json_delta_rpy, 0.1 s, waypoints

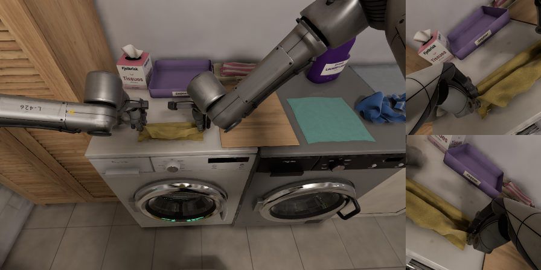R 600 9 53, -10 0 -99, 99 0 -10, 0, tips 18 48 132, 25 60 135, 6 59 134, -11 57 131. L 597 215 59, -10 0 -99, -99 0 10, 0, tips 18 -46 133, 25 -60 136, 6 -58 134, -11 -54 132. Base. Head 0 49. Camera 134 2 549, 66 0 -76, 0 -100 0

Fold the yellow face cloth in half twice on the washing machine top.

{"right": {"position": {"x": -5.5, "y": 3.3, "z": -6.3}, "rotation": {"roll": -0.3, "pitch": -0.1, "yaw": 0.0}, "thumb": {"thumb_x": 0.0, "thumb_y": 12.0, "thumb_z": -4.9}, "index": {"index_x": -1.5, "index_y": -9.2, "index_z": -3.3}, "middle": {"middle_x": 0.0, "middle_y": -2.8, "middle_z": -1.2}, "ring": {"ring_x": 0.0, "ring_y": 0.9, "ring_z": 0.0}}, "left": {"position": {"x": -8.0, "y": 3.3, "z": -5.0}, "rotation": {"roll": -0.3, "pitch": -0.2, "yaw": -0.1}, "thumb": {"thumb_x": 1.0, "thumb_y": -15.7, "thumb_z": -6.1}, "index": {"index_x": -2.2, "index_y": 12.6, "index_z": -5.0}, "middle": {"middle_x": 0.2, "middle_y": 2.9, "middle_z": -1.0}, "ring": {"ring_x": 0.0, "ring_y": -0.5, "ring_z": 0.0}}, "base": {"forward": 0.3, "left": 0.0, "turn_left": 0.0}, "head": {"pan": 0.3, "tilt": 0.4}}
